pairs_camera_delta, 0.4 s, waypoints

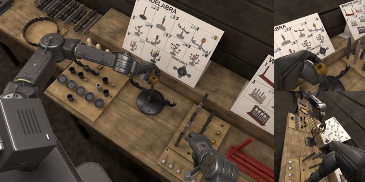R 184 205 871, -1 46 89, -18 -87 45, 81, tips 13 -10 103, 18 89 104, 3 89 105, -11 90 102, -24 88 86. L 72 -49 1120, 30 65 70, -64 68 -36, 29, tips 13 -19 104, 20 -60 105, 5 -61 105, -9 -36 47, -18 -35 43. Base. Camera 1190, 1 -46 -89

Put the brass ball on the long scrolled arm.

R: position x=+0 y=+0 z=+0 | L: position x=+0 y=+5 z=+10 grip=-15 thumb thumb_x=+2 thumb_y=-22 thumb_z=-7 index index_x=-2 index_y=+12 index_z=-3 middle middle_x=+0 middle_y=+12 middle_z=-4 ring ring_x=+1 ring_y=+1 ring_z=+0 little little_x=+0 little_y=+0 little_z=+0 | base forward=+0 left=+0 turn_left=+0.0
